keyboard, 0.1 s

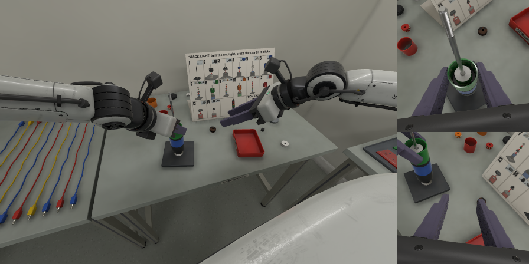R 101 330 388, -60 70 38, 54 0 84, 50. L -77 353 361, 27 77 58, 91 0 -42, 49. Base. Head -25 46. Camera 497, 0 72 70, 100 0 0

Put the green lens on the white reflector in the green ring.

L> z22
